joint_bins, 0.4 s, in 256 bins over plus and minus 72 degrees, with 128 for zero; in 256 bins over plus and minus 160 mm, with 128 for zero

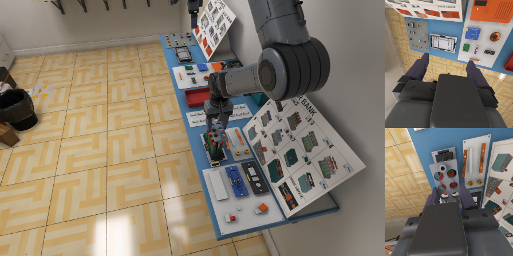R joints -20 54 -62 113 -5 -57 9, 60 -232 954, 0 0 -100, 94 -35 0, 50. L joints -24 29 -12 125 5 -90 -7, 325 329 1114, 20 30 -93, -41 -84 -35, 94. Torso joints 757. Base. Camera -364 -709 1622, 37 57 -73, 83 -55 0

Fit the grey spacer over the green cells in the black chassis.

128 127 127 127 130 128 127 109 128 128 128 128 128 128 128 255 128 128 128 128
